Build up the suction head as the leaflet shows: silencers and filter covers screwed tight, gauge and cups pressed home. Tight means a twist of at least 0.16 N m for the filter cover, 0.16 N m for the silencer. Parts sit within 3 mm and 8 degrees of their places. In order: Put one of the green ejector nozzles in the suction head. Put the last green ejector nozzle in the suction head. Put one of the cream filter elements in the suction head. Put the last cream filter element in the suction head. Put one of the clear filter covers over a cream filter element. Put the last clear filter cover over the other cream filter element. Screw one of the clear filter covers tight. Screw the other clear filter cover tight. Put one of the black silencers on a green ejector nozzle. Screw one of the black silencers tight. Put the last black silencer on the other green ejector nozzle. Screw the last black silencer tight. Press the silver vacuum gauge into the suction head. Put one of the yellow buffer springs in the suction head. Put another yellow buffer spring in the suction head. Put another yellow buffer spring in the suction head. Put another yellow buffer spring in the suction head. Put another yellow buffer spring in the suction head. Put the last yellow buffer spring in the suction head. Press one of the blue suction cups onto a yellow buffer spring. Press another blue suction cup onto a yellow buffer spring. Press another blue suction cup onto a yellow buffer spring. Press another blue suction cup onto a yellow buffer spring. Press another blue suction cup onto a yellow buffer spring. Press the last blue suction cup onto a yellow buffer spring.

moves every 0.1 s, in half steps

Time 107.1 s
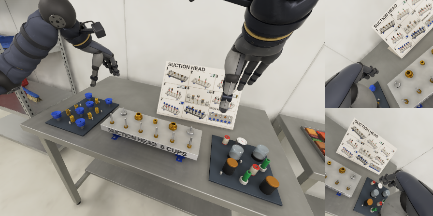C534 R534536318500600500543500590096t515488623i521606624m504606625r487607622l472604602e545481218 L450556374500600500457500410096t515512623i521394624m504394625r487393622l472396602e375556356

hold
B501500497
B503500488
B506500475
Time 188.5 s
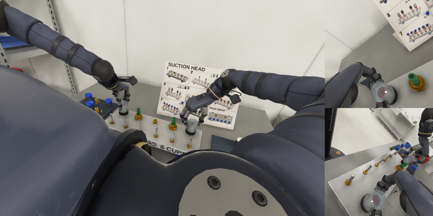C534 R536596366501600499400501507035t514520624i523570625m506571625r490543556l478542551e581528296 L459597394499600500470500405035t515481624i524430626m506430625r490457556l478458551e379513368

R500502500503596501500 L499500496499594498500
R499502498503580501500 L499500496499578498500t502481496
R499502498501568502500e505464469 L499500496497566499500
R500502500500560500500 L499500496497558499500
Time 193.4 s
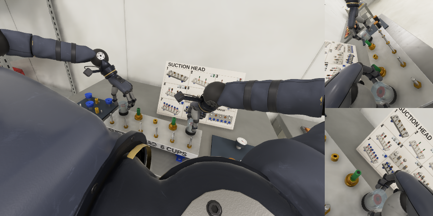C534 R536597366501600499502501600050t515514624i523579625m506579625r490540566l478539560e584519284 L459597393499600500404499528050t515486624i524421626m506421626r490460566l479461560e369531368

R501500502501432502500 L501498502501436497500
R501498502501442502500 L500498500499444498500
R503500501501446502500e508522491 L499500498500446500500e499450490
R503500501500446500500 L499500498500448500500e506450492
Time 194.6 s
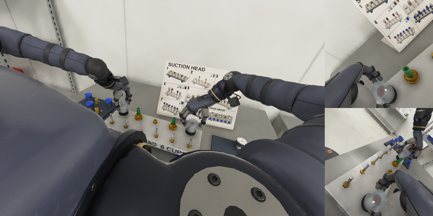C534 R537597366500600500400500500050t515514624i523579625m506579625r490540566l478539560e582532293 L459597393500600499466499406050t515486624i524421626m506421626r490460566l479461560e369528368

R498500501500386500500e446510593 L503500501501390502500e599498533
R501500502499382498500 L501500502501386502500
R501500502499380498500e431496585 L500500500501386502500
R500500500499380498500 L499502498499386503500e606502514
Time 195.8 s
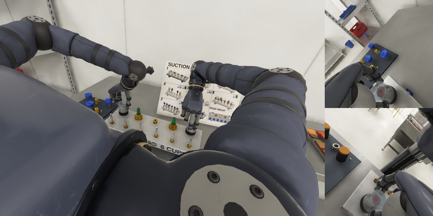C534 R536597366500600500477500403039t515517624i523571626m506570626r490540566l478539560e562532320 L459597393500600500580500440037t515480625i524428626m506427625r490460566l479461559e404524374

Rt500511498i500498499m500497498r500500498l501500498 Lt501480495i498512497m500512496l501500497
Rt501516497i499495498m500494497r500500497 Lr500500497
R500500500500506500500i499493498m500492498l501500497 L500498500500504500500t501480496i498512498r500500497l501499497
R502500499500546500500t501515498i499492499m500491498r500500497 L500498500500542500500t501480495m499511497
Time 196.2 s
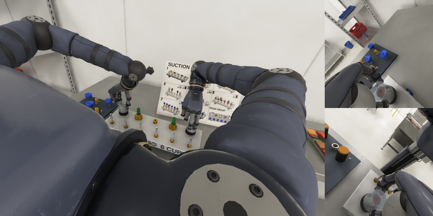C534 R536597366500600500471500404036t515520624i523572625m506571625r490540563l479539557e562533320 L459597394500600500577500436035t515479624i524429626m507428625r490460562l479461556e404524374

R502500499502592499500r500500497l501500497e542508461 L500498500500586500500r500500497l500500498e444478495
R501500497502614499500t502517497i499491498m500490497r500500497 L500500500500610500500l500500498
R502500499500620500500t503519496m500489497r500500497l500500498e564502427 L499500498500614500500i499511497r500499497l500500498e405482485
R502502499498620501500i499491498r500501497l500500498 L499500498500614500500
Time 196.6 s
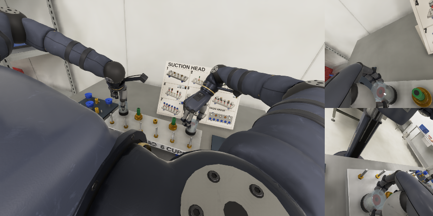C534 R537597366501600500410501457035t514521624i523571625m506571625r490540560l479539554e573534308 L459597393499600500507500400035t515479624i524429626m506429625r490459559l479460553e388520372

R502500499501620502500l500500498e562490406 L499500498499612498500r500499498l500499498e397496473
R501500497503614501500r500501498l500501498 L499500498499606498500
R501500497503606501500 L499500498500600500500e430496472
R501500497501592502500 L499500498500586500500r500499499l500499499e459480478
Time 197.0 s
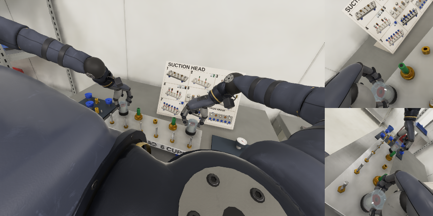C534 R537597366501600500404501528035t514521624i524571625m506571625r490541557l479540552e584531290 L459597393499600500442499419035t515479624i524429625m506429625r490459557l479459552e370519367

R501500497501572502500t503518496r500501499l500501499 L499500498499568498500
R501500497501560502500e508474468 L500500500497556499500
R501502497500556500500 L498500501497552499500r499499499
R499502498499556498500t503518496r499501499l500501499e498454486 L500500500499552498500e489516499
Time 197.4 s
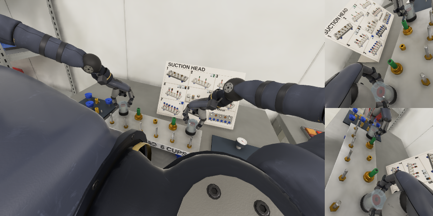C534 R537597366500600500433500574035t515521624i524571625m506571625r490542557l478541551e586526282 L459597393500600500409499458035t515479624i524429625m506429625r490458556l478459551e367516364

R501500497500556500500 L500500500502552499500e482550504
R499502496500556500500e498472492 L500500500500554500500e481572506
R499502496500556500500e502504493 L500500500500554500500e490574508
R499502496500556500500e508528493 L500498500500556500500e502572506
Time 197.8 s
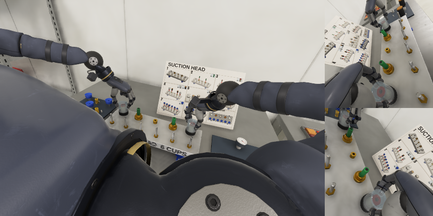C534 R537597366500600500464500593035t515521624i524571625m506571625r489542556l478542551e586521280 L459597393500600500400500491035t515480624i524429625m506429625r490457556l478459551e364529365

R499502496499566498500e509546501 L500498500500564500500e515574514
R497502499499578498500 L498500501500574500500
R497502499500588500500 L498500501500584500500
R497502499500602500500 L498500501500596500500
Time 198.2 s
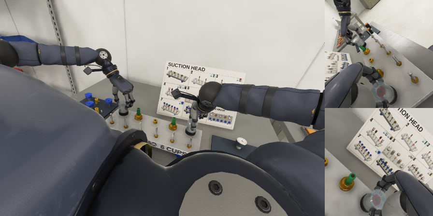C534 R537597366499600500528500596035t515521624i524572625m506571625r489542556l478542551e586527284 L459597393500600500414500551035t516479624i524429625m506429625r490457556l478459551e371541369

R497502499499614498500 L498500501500608500500t500481496i499510498m501508498
R496502499499620498500e445502604 L498500501500614500500t500479495i499511497m501509497e605500525
R496502501499620498500 L498500501500614500500e607486520
R496502501499620498500 L500500500501614502500
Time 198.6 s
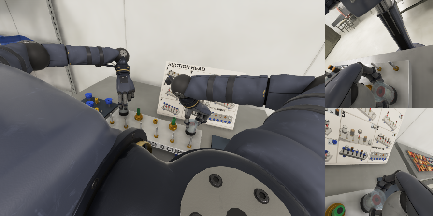C534 R537597366499600501587500549035t515521624i523571625m506570625r489542556l478542551e576528304 L459597393501600500471501596035t515479624i525429625m507429625r490457556l478459551e392542374

R496502501497620499500e432496581 L500500500503614501500i498511498e599484508
R496502499498620501500e424454571 L500500500503616501500e585462502
R496500501497608499500t503513498i499494499m499492498e431448554 L500498500501604502500t501485497i499508498m499507498e568450497
R496500501499566498500t501504500i500498500m500498500 L500498500501562502500t500496499i500502499m500502499
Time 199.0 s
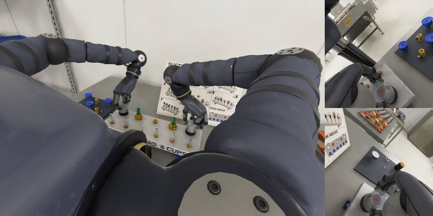C534 R537597366500600500592500460036t515521624i523572625m506571626r489542556l478542551e562522319 L459597393501600499555500583036t516480624i525429625m506429625r490457556l478459551e409535374

R498502501500524500500t500499500i500501500m500501500 L500498500503522501500t499501500i500499500m500499500
R498502501t500498500i500502500m501502500e495496504 L500498500503504501500t499502500i500498500m501498500
Rt500497500i500503500m500503500 Lt499503500i500497500m500497500
Rt500496500i500504500m500505500 Lt499504500i500496500m500495500r500500501
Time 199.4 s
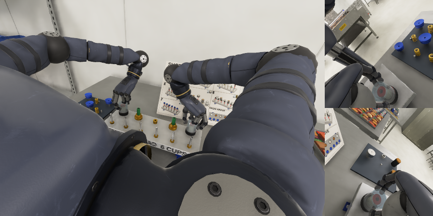C534 R536597366500600500590500456040t514518624i524574625m506574626r489542556l478542551e560521320 L459597393500600500558500581041t515482624i525427625m507427625r490457556l478459551e411534374

Rt500495500i500506500m500507500r500498503l500499501 Lt499504500i500494500m500494500r500502503l501502503
Rt501497500i500504500m500505500r500498506l501498505 Lt500502500i499496500m500495500r500502506l501502505
Rr500499505l501498504 L500500500r500501504l500501504
Rl501499506 Ll500500502
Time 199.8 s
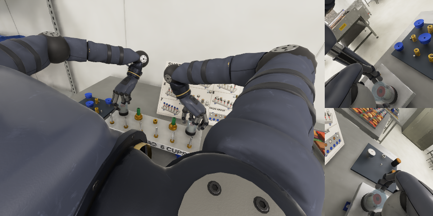C534 R536597366500600500590500456050t515514624i524579625m506580626r490541561l478540555e560521320 L459597393500600500558500581049t515486624i524421625m507421625r490459561l479461555e411534374

Rr500500502 Lr500500502l500500502
Rm500499500l500499504
Rr500500502l500500502 Lr500500502
Rr500500502 Lr500500502l501500502
Rr500500502 Lr500500502
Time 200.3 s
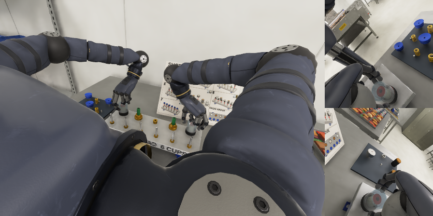C534 R536597366500600500590500456050t515514624i524579625m506579626r490541564l478539559e560521320 L459597393500600500558500581050t515486624i524421625m507420625r490459564l478461557e411534374

R502500499500488500500r500500502l501500500 L500500500500490500500r500500502
R502500499500446500500e503498497 L500500500500448500500l500500501e478504503
R500500500500404500500e533474464 L499500498500408500500
R499498498500384500500 L497500499500390500500
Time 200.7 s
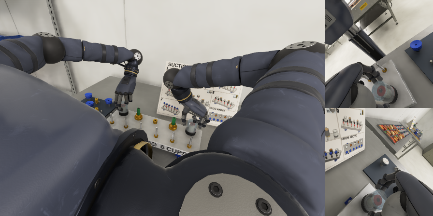C534 R537597366500600500600500504050t515514624i524579625m506579626r490541566l479539559e563519316 L459597393500600500516500599050t515486624i524421625m507420625r490459565l478461559e406535375

R499498496500380500500e554478434 L497500499500386500500e407506499
R497498499500380500500 L497498499500384500500r500501501
R499498498501382502500e563494410 L500498500499384498500e391492481
R499500498501382502500 L500498500501384497500
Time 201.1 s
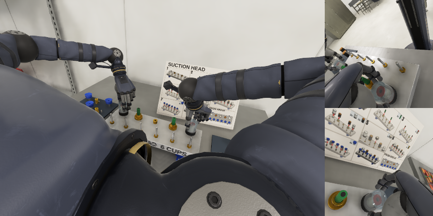C534 R536597366500600499559501581050t515514624i524579625m506579626r490541566l479539559e576516300 L459597394499600500436499577050t515486624i524421625m507420625r490460566l478461559e385535373

R499500498501386502500e551506406 L500498500501390497500e400480471
R501500497503402501500 L499498498499406498500
R502498499503418501500e517488450 L499498498499422498500
R503500501501428502500 L500500500501430497500
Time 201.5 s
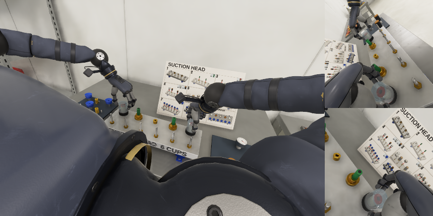C534 R536597366501600500492500600050t515514624i524579625m506579626r490541566l479539559e583516285 L459597393499600500402499520050t515486624i524421625m507420625r490460566l478461559e369530368

R503498503501436502500e494472489 L500500500501438497500
R503498501501446502500e496486495 L500500500499448498500e487458487
R503498503500450500500e508520493 L500498500500452500500e503442491
R503500501500452500500e518550490 L502498499500452500500
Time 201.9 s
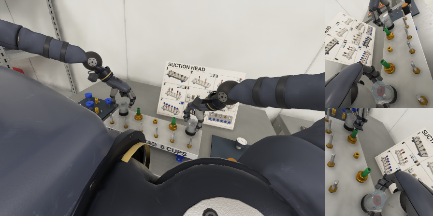C534 R536597366500600499453501588050t515514624i524579625m506579626r490541566l479539559e584514283 L459597393500600500402500480050t515486624i524421625m507420625r490460566l478461559e366521365

R504500499500450500500 L502500499500452500500e504466494
R502500499500446500500 L499500498500450500500e497496497
R498500501501444502500 L497502499500448500500e494522502
R496500501501442502500 L498500501500446500500e491540505
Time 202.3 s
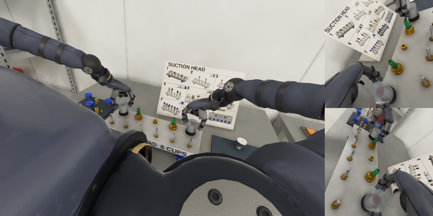C534 R537597366500600500423500563050t515514624i524579625m506579626r490541566l479539559e586524283 L459597393500600500416500446050t515486624i524421625m507420625r490460566l478461559e365518364

R500500500500440500500 L501500502500444500500e494552508
R500502500500424500500 L501500502500426500500e511560515
R500502500500402500500 L501500502500406500500
R500502500500388500500 L501500502500392500500
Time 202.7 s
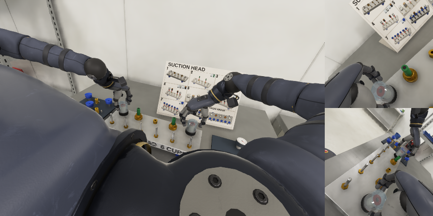C534 R537597366500600500400500505050t515514624i524579625m506579626r490541566l479539559e583530293 L459597393500600499462499408050t515486624i524421625m507420625r490460566l478461559e368529367

R501502502500382500500e446516593 L501502502501388502500e595506534
R501500502500380500500 L503502501501386502500e611500531
R500500500501380497500 L502498499501386502500e609498524
R500500500501380497500 L501500497499386503500e608494515
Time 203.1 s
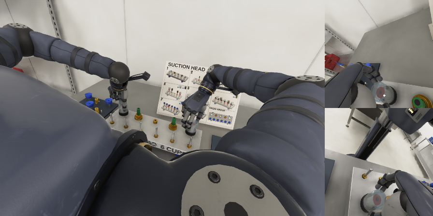C534 R537597366499600501433500425050t515514624i524579625m506579626r490541566l479539559e571533311 L459597394501600500544499410050t515486624i524421625m507420625r490460566l478461559e389530374

R500498500499382496500t500502500i500498500m500498500 L501500496499388503500t500498500i500502500m500502500e607468505
R500498500499416496500t500505500i500495500m500494500 L501498497499420503500t500495500i500505500m500505500e577460498
R502500499499464496500t500505500i500495500 L500498500501464502500t500495500m500505500
Rt500505500i500495500m500494500 Lt500495500i500505500m500505500
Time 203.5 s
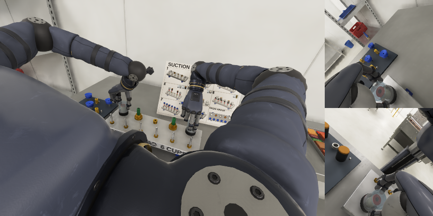C534 R537597366499600500476499403041t515518625i524575625m506573626r490541566l479539559e562532320 L459597394500600501580500441041t515481624i524426625m507425625r490460566l478461559e403525374

R500498500t500504500i500495500m500494500 L499498498t500496500i500505500m500505500
Rt500499500i500495500m500494500 Lt500496500i500501500m500505500
Ri500495500m500499499 Lt500496499i500502499m500502499r500500499
Rt500507499i500497499m500496498 Lt500488498i499506499m499505498r500500497l500500498
Rt501516497i499494498m500492497r500500497l500500498 Lt501481496i499510498m499509497l501500497
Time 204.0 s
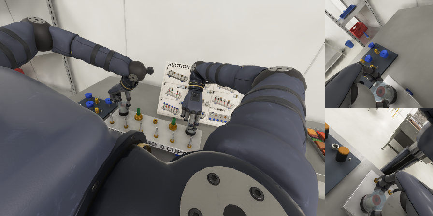C534 R537597366500600499476499403038t515518625i524571626m506571626r490541566l479539559e562532320 L459597393500600500580500440037t515479624i524427625m507427625r490460565l478461559e404525374

Rt501521496i499491498m500489497 Lt501481496i499511498m499510497r500500497
Rt501514497i499493498m500491497r500500497l501500497 L500500500500502500500t501480495i499512498m500511497r500500497l501499498
R500500500502534499500r500500497 L500500500500534500500r500500497l501499498
R500500500502582499500l501501498e538506467 L500500500500578500500r500500497l500500498e448478496
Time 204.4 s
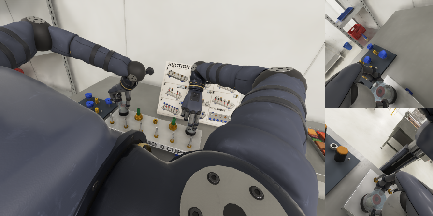C534 R536597366501600500467500406036t515520624i524571625m507571625r490540562l479539556e563532319 L459597393500600500574500433035t515478624i524428625m506428625r490460562l479460555e402524374

R502500499501612502500i499493499r500500497l500500498 L500500500500606500500t502480495r500500497l500500498
R503500501501620502500t502516497i499492499m499491497l500500498e565500428 L500500500500614500500e407480486
R503498501500620500500t502519496i499491498m499490497r500501497l500500498 L500500500500614500500r500499497l500499498
R503498501500620500500t503520496m500489497l500501498e565490408 L499500498500612500500e399494474
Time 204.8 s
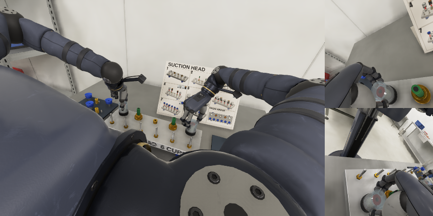C534 R536597366501600500412500453035t514520624i524571625m506571625r490540559l479540554e575533305 L459597393500600500511500401035t515479624i524428626m506429625r490460559l479460553e383520371

R502500499503616501500i498490498r500501498l500501498 L499500498500608500500
R502500499503608501500r500501498l500501498e544480410 L502500499500600500500r500499499l500499499
R501500497501596502500 L502500499497590499500e450486476
R501500497501576502500 L499500498497574499500e475474483
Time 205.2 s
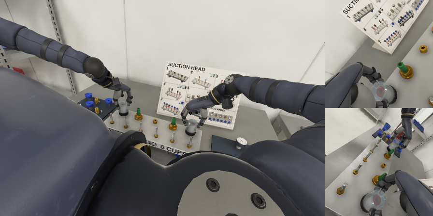C534 R536597366500600499409500541035t515521624i524571625m506571626r490542556l478541551e585529288 L459597393499600500432499427035t515479624i524428626m506428625r490459557l478458552e368519366

R501500497502562499500m499489496r500501499l500501499 L499500498499560498500r500498499l500500499
R501500497502558499500 L501500497500554500500
R501500497500558500500 L502500499500552500500e492516501
R501500497500556500500 L502500499500552500500e487546504
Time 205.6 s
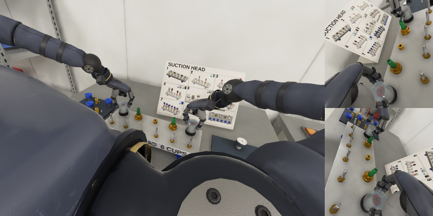C534 R537597366500600500432500573035t515521624i524571625m505571625r490543556l478542551e586522282 L459597393499600500410499457035t515479624i524428626m506429625r490457556l478458551e366518364

R501500497499554498500e494468496 L502500499500552500500e483566506
R499500496499554498500e501498496 L502498499500554500500e489572506
R499502496500554500500e506522494 L502498499500554500500e497570509
R501502496500562500500e508544499 L501500497500560500500e512572511
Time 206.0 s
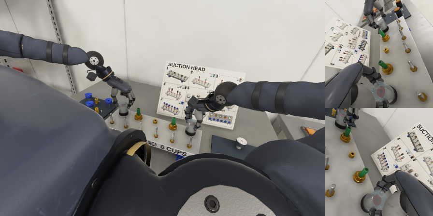C534 R536597366500600500467500594035t514521624i524571625m505571625r490543556l478542551e586521280 L459597393500600500400499494035t516479624i524429626m506429625r490457556l478458551e364532366

R501500497499576498500e504554513 L501500497500572500500e532564515
R501500497499586498500 L500500500500582500500
R499502498500600500500 L500500500500594500500
R499502498500612500500e460502591 L499500498500606500500
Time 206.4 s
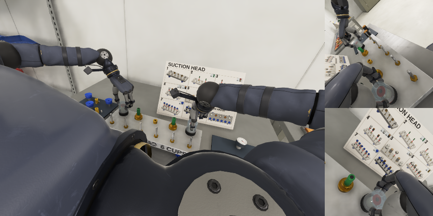C534 R537597366499600500524500597035t515521624i524571626m505571625r490543556l478542551e585528287 L459597393500600500412500548035t516479624i524429626m506429625r490457556l478458551e374543370

R497500499499618498500 L499500498500614500500
R497500499499620498500e439506604 L499500498501616502500e611486523
R499500498497620499500 L502500499503616501500
R497500499497620499500e432496583 L502500499503614501500e601484507
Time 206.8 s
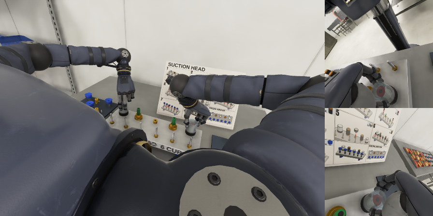C534 R537597366499600501594501533035t515521624i524571625m505570625r490543556l478542551e574530307 L459597393501600500488500599035t516479624i524429626m506430625r490457556l478458551e396542375

R497502499497620499500e424458575 L500500500501614504500e590468500
R497500499497614499500t501515497i499492498m501491498e427444559 L500500500501610504500t499483496i498509498m500506498e573450499
R497498499497576499500t500506499i500497499m500497499 L500500500501572504500t499494499i499503499m500502499
Rt500499500i500501500m500501500e480490515 L500500500503528503500t500501500i500499500m500499500
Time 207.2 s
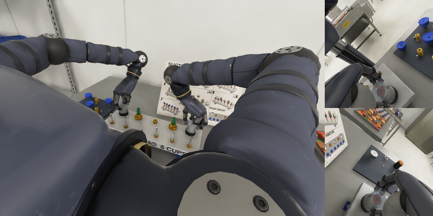C534 R537597366500600501591500459036t514521624i524571625m506571626r490543556l478542551e561522319 L459597393500600499556501583036t517480624i524428626m506429625r490457556l478458551e411535374

R500500500498506501500t501498500i500502500m499501499 L500500500503506501500t500502500i500498500m500498500
Rt501497500i499503500m500503500 Lt499503500i500497500m500497500
Rt501496500i499504500m500503500 Lt499504500i500496500m500496500
Rt500495500i500507500m501506500r500498503l500499501 Lt499505500i500494500m500493500r500501502l500501501
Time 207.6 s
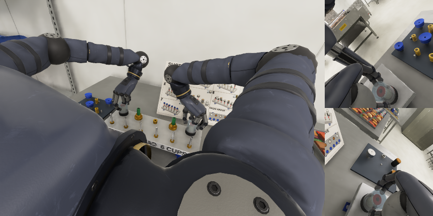C534 R537597366500600500590500456042t515517624i524575625m505574625r490543556l478542551e560521320 L459597393500600499558500581043t517483625i524425626m506426625r490457556l478458551e411535374

Ri500505500r500498506l501498505 Lt499503500m500495500r500502506l501502505
Rt500498500r500499505l501498504 Lt499501500r500501504l501501504
R499498498r500500503l501498505 L500498500r500501503l501501506
Rr500500502l500499504 Lr500502504e502492499
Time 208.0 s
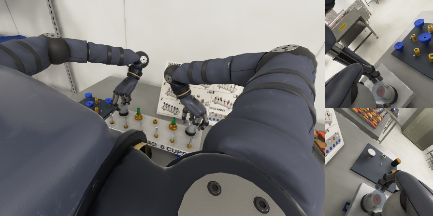C534 R537597366500600500590500456051t515514624i524580625m506579625r490541561l479540555e560521320 L459597393500600500558500581050t516486625i524420626m506421625r490459561l479460556e411535374

Rt500501500r500500502l500500504 Ll500501504
Rr500500502l500500502 Ll500500502
Rr500500502l501500501 Lr500500502
R500500500r500500502l501500501
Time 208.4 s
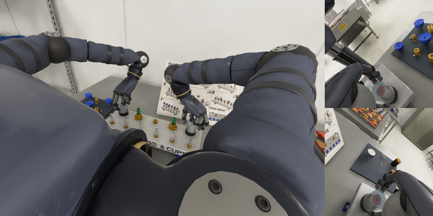C534 R537597366500600500590500456050t515514624i524580625m506579625r490541564l479539559e560521320 L459597393500600500558500581050t516486625i524420626m506421625r490461565l479461559e411534374

R500500500500494500500r500500502 L500500500500496500500r500499501
R500500500500454500500 L500500500500458500500
R500500500500410500500e512492486 L499500498500412500500e453510505
R499500498500386500500e543474450 L497500499500390500500
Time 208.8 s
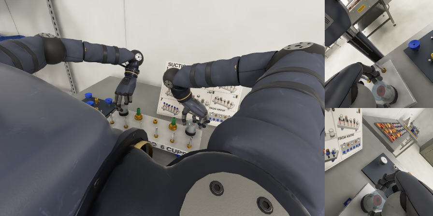C534 R537598366501600499600499500050t515514624i524580625m506579625r490541566l479539560e563519317 L459597393499600500520500598050t516486625i524420626m506421625r490460566l479461559e407535375

R499498498501380502500 L498498501500386500500
R499498498501380502500e561484421 L498498501500386500500e397500493
R501500497501382502500 L500498500501386497500
R501500497503382501500e560500405 L498498501501386497500e389486475
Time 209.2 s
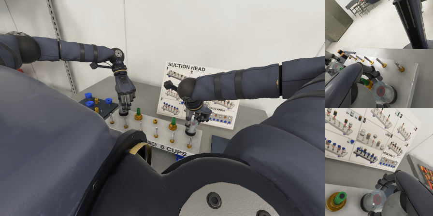C534 R537598366500600499563501578050t515514624i524580625m506579625r490541566l479539560e575516301 L459598393499600500439499579050t516486625i524420626m506421625r490460566l479461559e386536374

R499500498503384501500 L498498501499386498500
R499498498502398499500 L499496498499400498500t499500500e417472470
R502500499501414502500e519492448 L499498498501418497500
R501500502499424503500e503474472 L500498500501428497500
